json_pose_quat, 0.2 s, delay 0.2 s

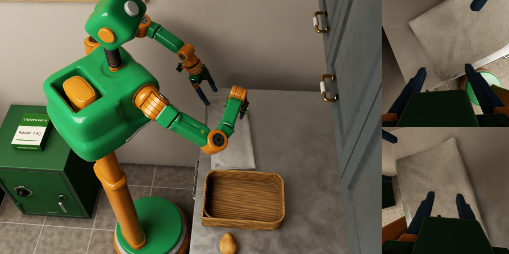R 408 -195 73, 23 29 -93, 48 -86 -15, 40. L 407 -47 58, 18 -40 -90, -90 -43 1, 72. Camera -345 -962 1394, 35 50 -79, 78 -63 -6
{"right": {"position": [0.408, -0.195, 0.073], "rotation": [0.114, -0.954, -0.234, -0.150], "gripper": 0.040}, "left": {"position": [0.407, -0.047, 0.058], "rotation": [0.125, 0.823, -0.521, 0.188], "gripper": 0.072}}

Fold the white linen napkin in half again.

{"right": {"position": [0.500, -0.142, 0.063], "rotation": [0.059, -0.954, -0.247, -0.160]}, "left": {"position": [0.406, -0.047, 0.058], "rotation": [0.137, 0.798, -0.554, 0.193]}}
